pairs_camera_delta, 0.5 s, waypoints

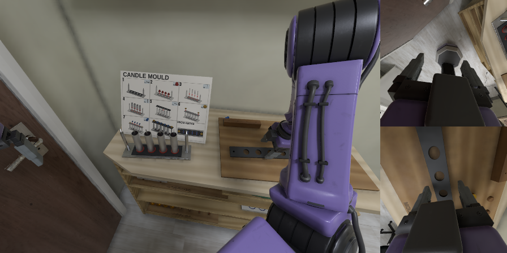R 324 91 668, -12 57 82, 4 -82 57, 68. L -412 99 362, 0 73 69, 83 -38 41, 94. Base. Head -34 43. Camera 1426, 0 -73 -69

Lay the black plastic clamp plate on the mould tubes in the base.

R: position x=-1 y=+15 z=+12 rotation rx=+0.2 ry=+0.0 rz=+0.3 | L: position x=+0 y=+0 z=-1 | base forward=+0 left=+0 turn_left=+0.0
